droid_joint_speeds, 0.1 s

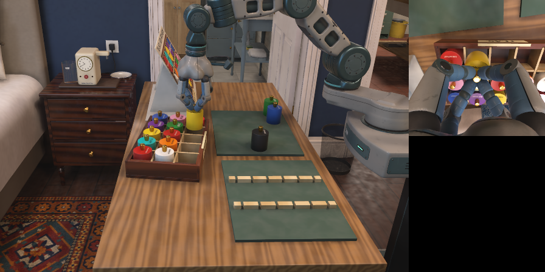R joints 45 -55 39 68 4 73 -32, 652 -50 138, 1 -2 -100, 79 61 0, 9, tips 0 -16 155, 15 0 154, 0 12 153, -12 0 154. Torso joints 595. Base. Camera 684 1111 585, -5 -90 -43, -100 4 2

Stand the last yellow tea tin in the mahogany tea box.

[-0.03, -0.02, 0.02, 0.01, 0.13, -0.02, -0.08, 1.00, 0.000, 0.000, 0.000, 0.000, 0.000, 0.000, 0.000, 0.000, 0.000, 0.000, 0.000, 0.000, 0.000, 0.000, 0.000, 0.00]
